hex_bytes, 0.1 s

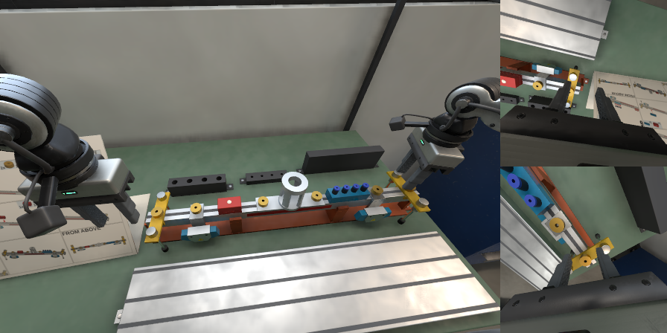R 394 367 321, 0 100 1, 25 -1 97, 46. L -239 311 175, 0 100 0, -99 0 -12, 46. Base. Head -7 46. Camera 508, 0 72 70, 100 0 0

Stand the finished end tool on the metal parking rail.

8097DE7FA8187FB6CB944800800800800800800944800800800800800
